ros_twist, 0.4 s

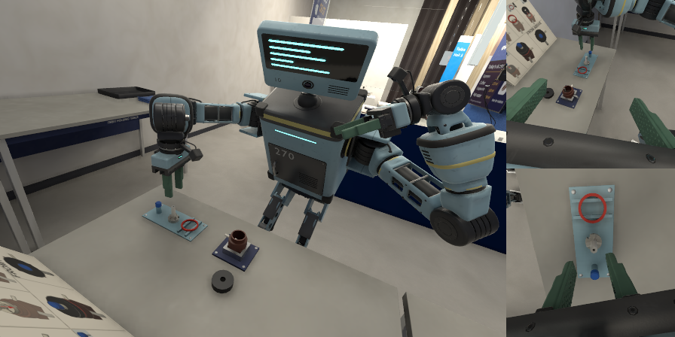R 594 -158 116, -2 1 -100, 95 33 -1, 40. L 382 203 352, 40 -76 -50, -91 -35 -20, 110. Base. Camera 947 310 486, -77 -46 -44, -57 81 13

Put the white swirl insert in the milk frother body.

right_twist: {linear: {x: 0.002, y: 0.001, z: -0.025}, angular: {x: -0.02, y: -0.01, z: 0.01}}
right_gripper: {position: 0.040}
left_twist: {linear: {x: 0.000, y: 0.000, z: 0.000}, angular: {x: 0.00, y: 0.00, z: 0.00}}
left_gripper: {position: 0.110}
cmd_vel: {linear: {x: 0.000, y: 0.000}, angular: {z: 0.000}}
